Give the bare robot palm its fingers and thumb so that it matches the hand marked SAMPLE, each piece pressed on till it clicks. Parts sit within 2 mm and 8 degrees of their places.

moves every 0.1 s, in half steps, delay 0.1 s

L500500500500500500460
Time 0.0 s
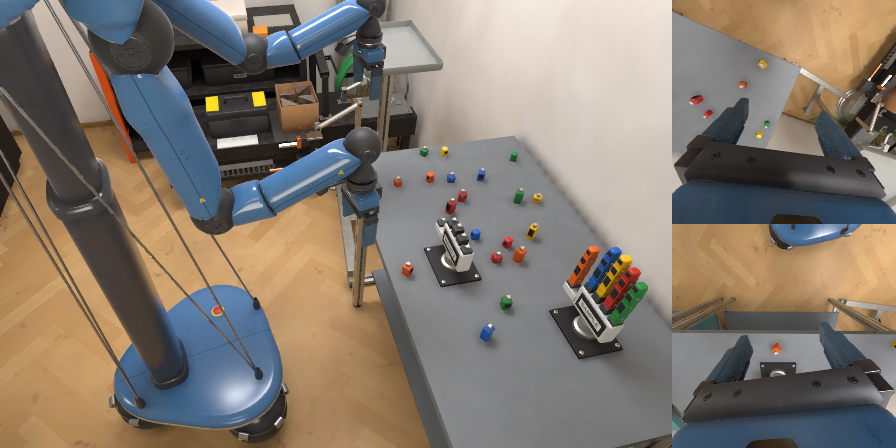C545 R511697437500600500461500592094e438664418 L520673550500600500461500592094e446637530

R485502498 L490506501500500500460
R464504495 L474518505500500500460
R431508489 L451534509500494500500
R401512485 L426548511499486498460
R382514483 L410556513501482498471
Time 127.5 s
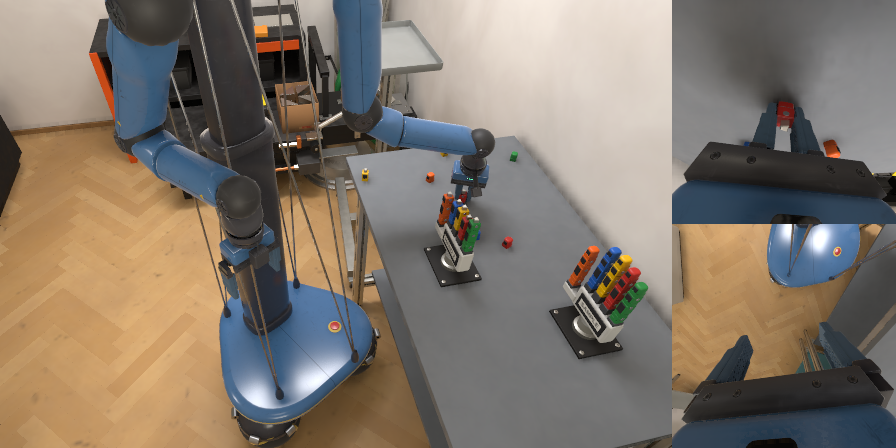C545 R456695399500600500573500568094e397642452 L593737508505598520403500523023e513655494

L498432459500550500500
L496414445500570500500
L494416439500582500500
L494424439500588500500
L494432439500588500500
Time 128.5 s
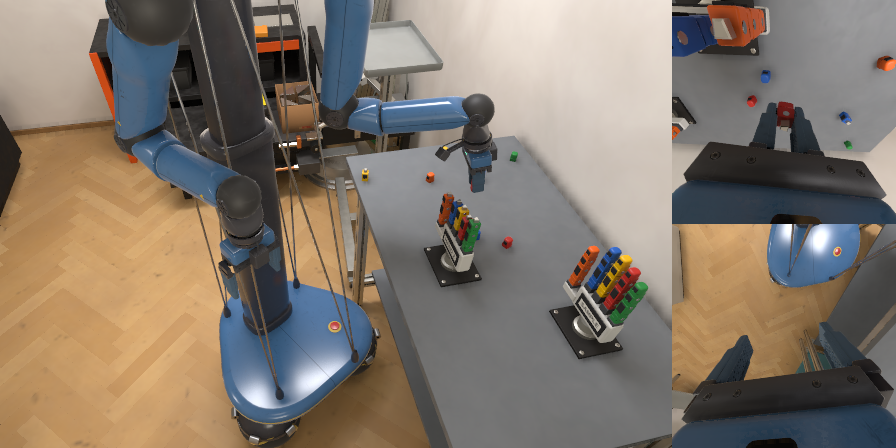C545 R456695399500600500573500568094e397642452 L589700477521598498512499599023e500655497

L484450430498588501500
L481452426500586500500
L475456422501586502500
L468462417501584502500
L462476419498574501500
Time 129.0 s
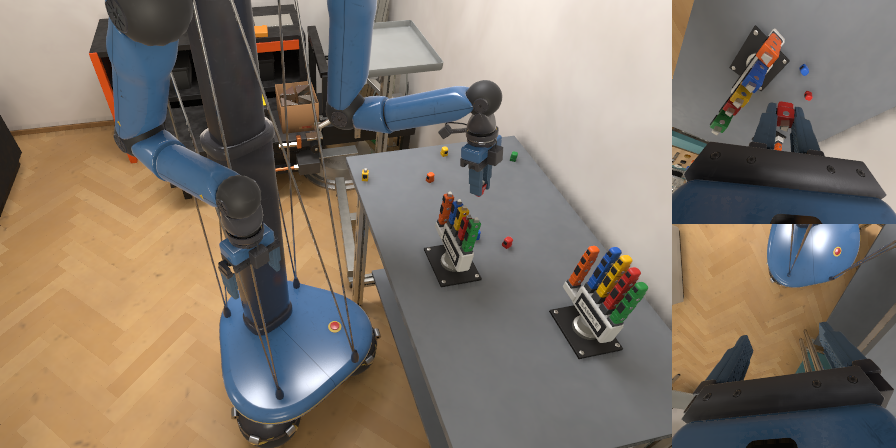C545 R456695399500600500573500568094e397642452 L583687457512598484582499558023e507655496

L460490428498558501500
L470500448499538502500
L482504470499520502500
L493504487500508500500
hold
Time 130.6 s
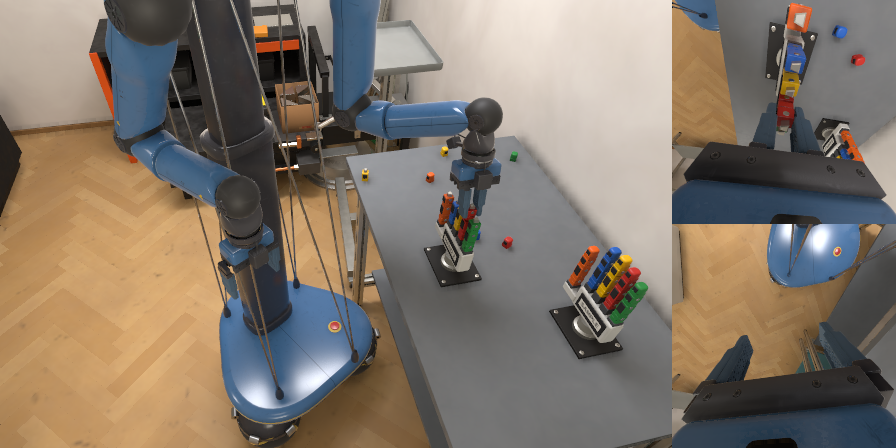C545 R456696398500600500573500568094e397642452 L575690442505598480598500521023e508655496

L501504496
L502508499
L502508501
hold
hold
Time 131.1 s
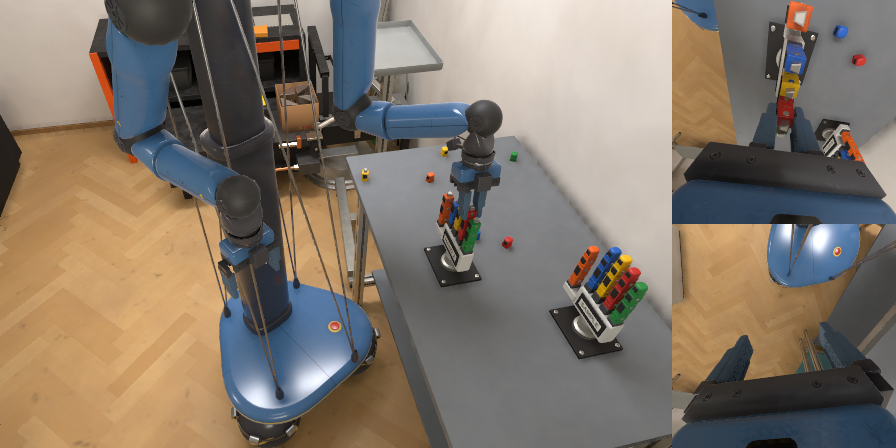C545 R456695399500600500573500568094e397642452 L575691442505598480598500521023e508655496

hold
L501514498
L501520498
L501522498
L501518498
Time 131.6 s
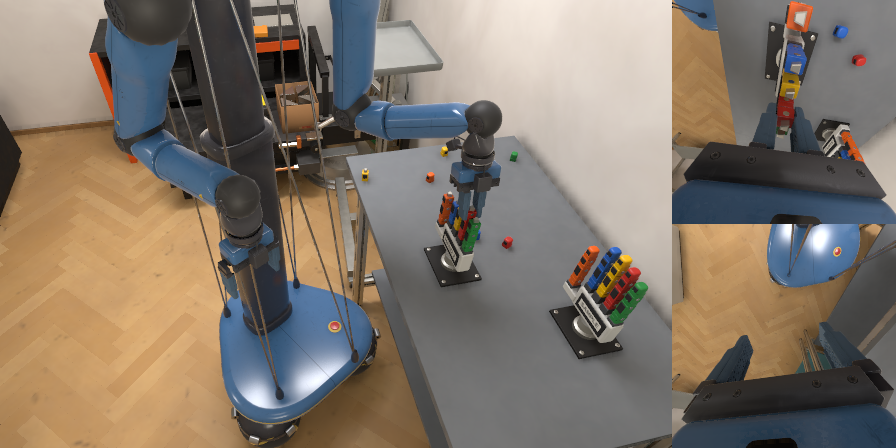C545 R456695399500600500573500568094e397642452 L575691442505598480598499521023e509655496

L501508498
L502496499
L500494500
hold
hold
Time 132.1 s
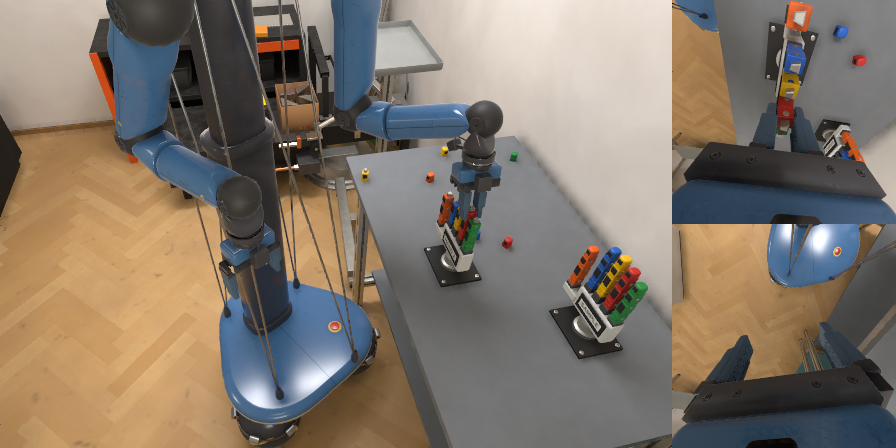C545 R457695398500600500573500568094e397642452 L575691441504598480598500521023e508655496

L500494500500500500519
hold
hold
hold
hold
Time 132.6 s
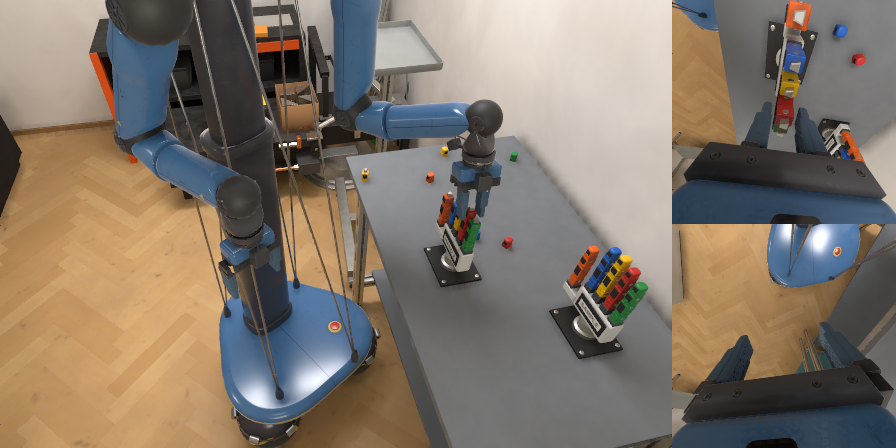C545 R456695398500600500573500568094e397642452 L575690441505598480598500521042e509655496

hold
L501498502
L500484516498500501500
L500470533498498501500
L518474551496492499500
L540490564493488498500
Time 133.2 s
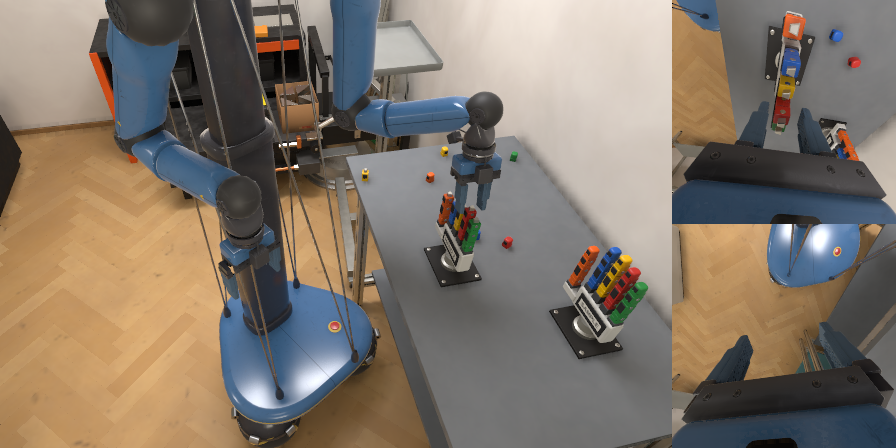C545 R456695398500600500573500568094e397642452 L576686446505598478597500522042e507655496

L564524562493484498500
L582556551491480496500
L588576535488476495500
L584588521488476495500
L578594513490478494500
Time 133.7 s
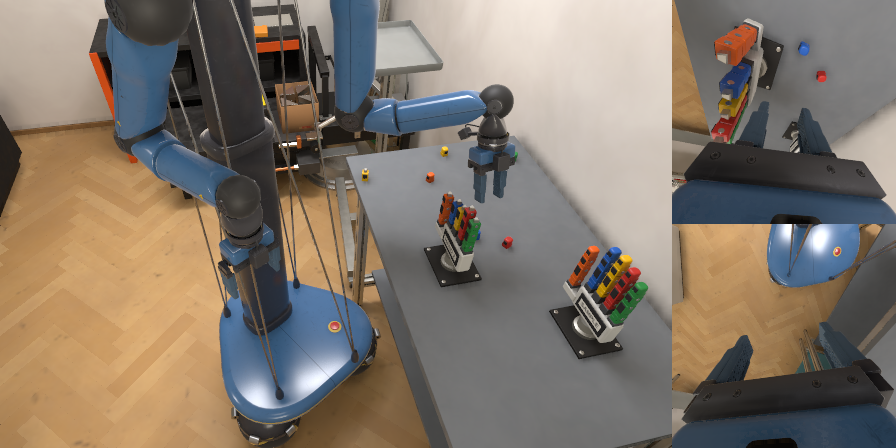C545 R456695399500600500573500568094e397642452 L596698460512595470592501540042e512655494

L574594507490478492500
L565584502492482494500
L554572500495486495500
L539550500497492495500
L523530500499496496500
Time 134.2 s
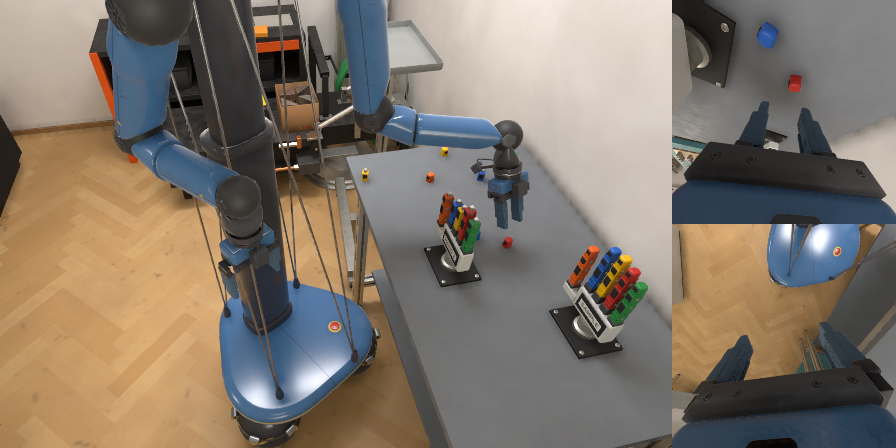C545 R456695399500600500573500568094e397642452 L613721461521592466584501554042e523655492

L510514499
hold
hold
hold
hold
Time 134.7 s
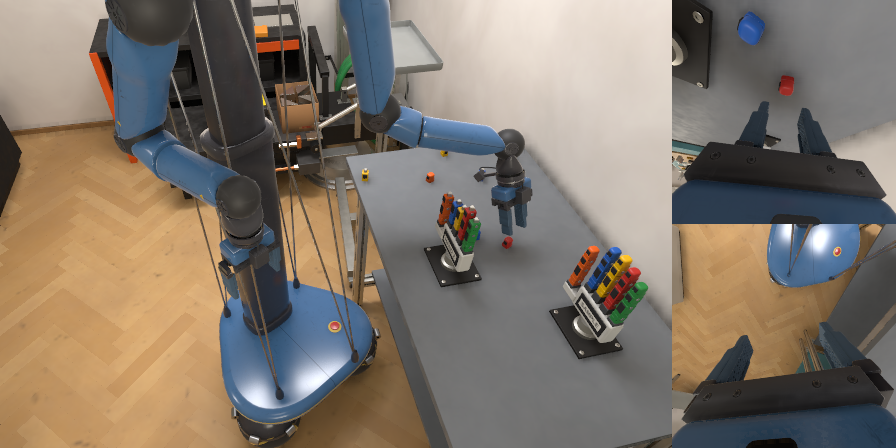C545 R456695399500600500573500568094e397642452 L615723461523591466584500555042e524654492

L500522500
L500542500
L500552500
L498554501500500500490
L498542501
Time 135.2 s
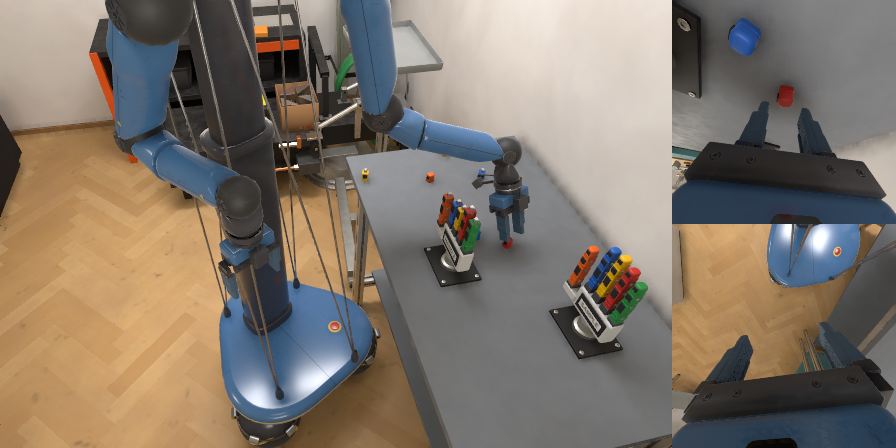C545 R456695399500600500573500568094e397642452 L615733461522591466584500555042e528654492

L500522500
L500508500
hold
hold
L500500500500498500468
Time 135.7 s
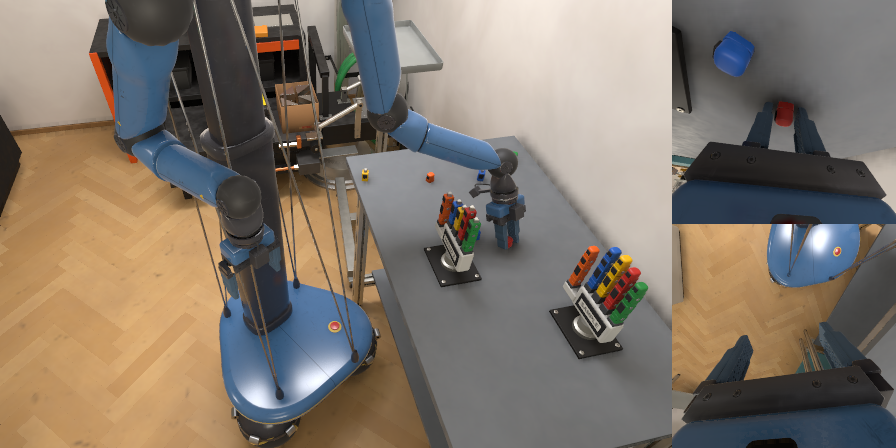C545 R456695399500600500573500568094e397642452 L615738461522591466584500555032e529654492

hold
hold
hold
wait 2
L491482496500502500500
L481460492500504500500
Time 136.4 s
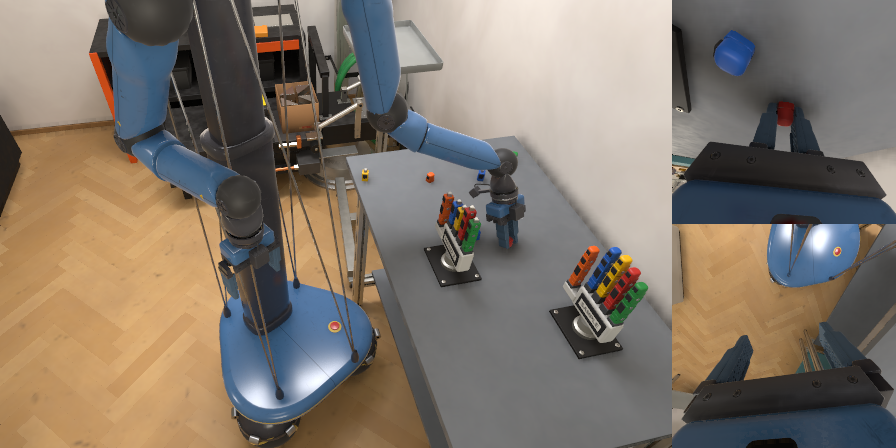C545 R456695399500600500573500568094e397642452 L615736461523591466584500555023e527654492

L470434487500508500500
L458412480500512500500
L453402477500514500500
L453402479499516502500
L453402479499518502500
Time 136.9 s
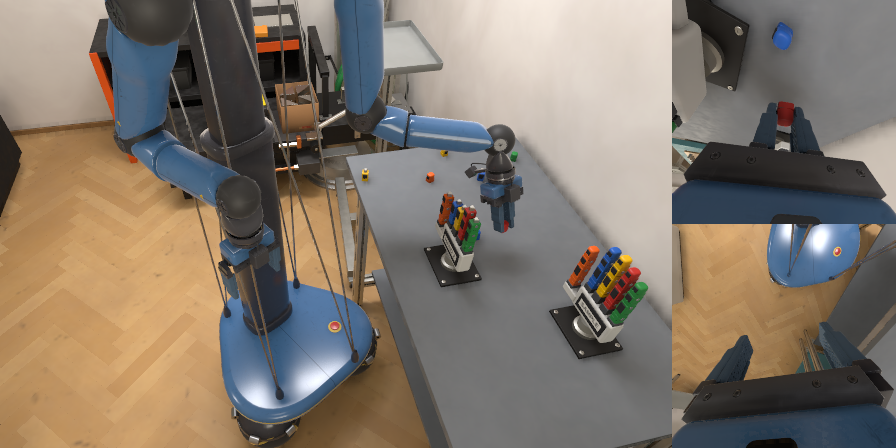C545 R456695399500600500573500568094e397642452 L604713456519591464589499546023e514655493

L453402477501520502500
L450402476500520500500
L448404474498520501500
L442412470499520502500
L436424463501518502500
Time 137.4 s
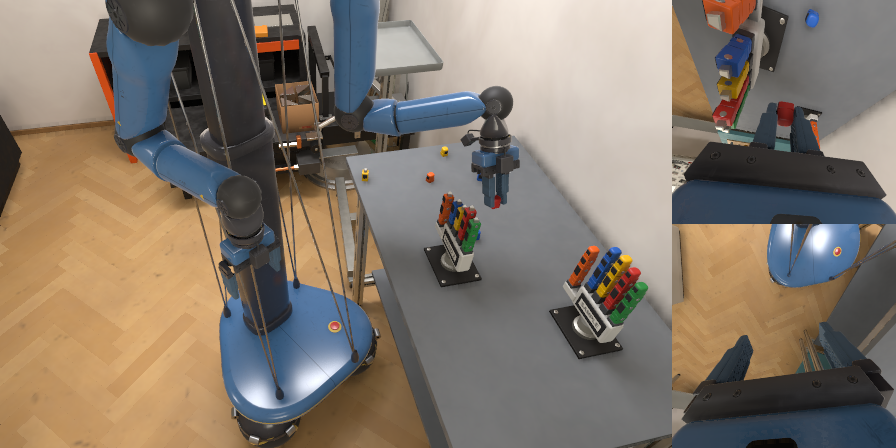C545 R456695399500600500573500568094e397642452 L589686450512591461596499529023e509655495

L435448459501514502500
L442474461498510501500
L459492471498506501500
L475498482
L487500491
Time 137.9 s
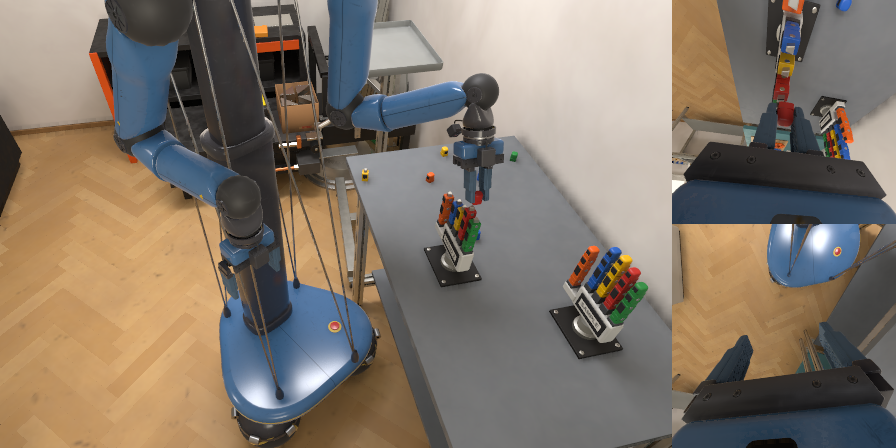C545 R456695398500600500573500568094e397642452 L576679441509591461598499521023e504655497

hold
hold
L500510500500502500500
L500518500
L502516499
